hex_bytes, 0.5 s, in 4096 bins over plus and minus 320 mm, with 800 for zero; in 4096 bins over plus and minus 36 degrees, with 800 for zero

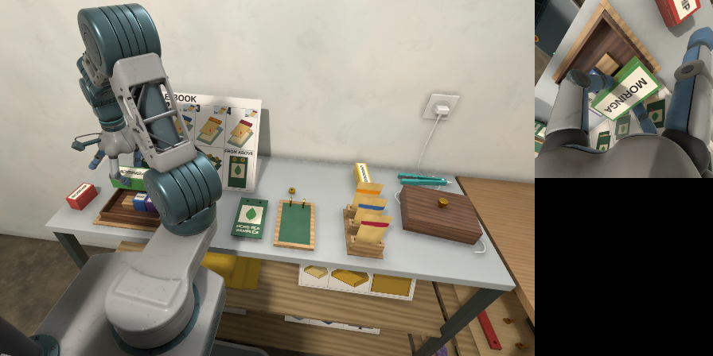R -392 561 664, 0 100 0, 13 0 99, 51, tips 0 -35 157, 119 0 143, 0 35 157, -116 0 144. Base. Camera 662, 2 65 76, 100 -3 0

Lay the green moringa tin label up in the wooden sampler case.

7F77F988A80F7FE80EC69800800800800800800800800800800800800800800800
